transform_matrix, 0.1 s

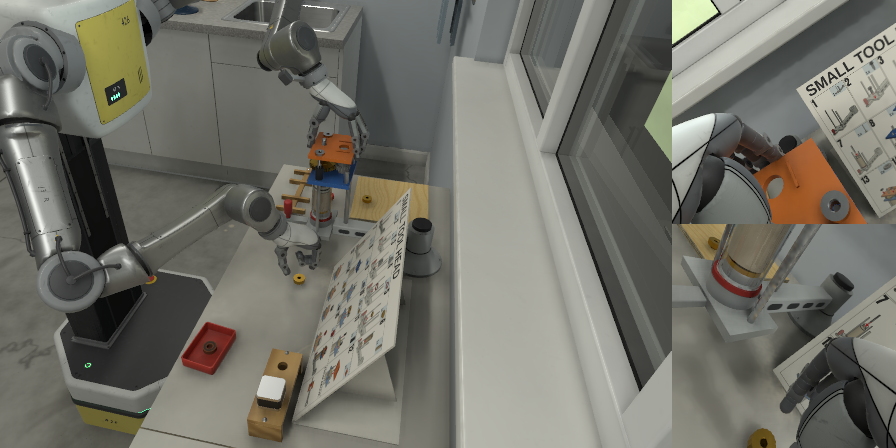R 580 -154 50, 0 0 -100, 87 50 -1, 27, tips 14 20 134, 16 81 135, 7 47 80, -11 43 71. L 619 -9 291, -5 -8 -100, -100 0 5, 90, tips 10 1 134, 25 -107 136, 7 -104 136, -11 -106 132. Base. Camera 779 -954 816, -12 78 -61, 98 19 5
right matrix: -0.502 0.865 -0.005 0.580 0.865 0.502 -0.002 -0.154 0.000 -0.006 -1.000 0.050; gripper: 0.027; thumb: 0.014 0.020 0.134; index: 0.016 0.081 0.135; middle: 0.007 0.047 0.080; ring: -0.011 0.043 0.071
left matrix: 0.006 -0.999 -0.050 0.619 -0.997 -0.002 -0.077 -0.009 0.077 0.050 -0.996 0.291; gripper: 0.090; thumb: 0.010 0.001 0.134; index: 0.025 -0.107 0.136; middle: 0.007 -0.104 0.136; ring: -0.011 -0.106 0.132
base: 0.000 0.000 0.000

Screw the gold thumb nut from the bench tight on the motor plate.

right matrix: -0.502 0.865 -0.005 0.580 0.865 0.502 -0.002 -0.154 0.000 -0.005 -1.000 0.050; thumb: 0.013 0.020 0.134
left matrix: 0.014 -0.999 -0.050 0.619 -0.997 -0.010 -0.077 -0.008 0.076 0.051 -0.996 0.288; gripper: 0.075; thumb: 0.008 -0.021 0.135; index: 0.025 -0.097 0.138; middle: 0.006 -0.098 0.136; ring: -0.011 -0.103 0.132
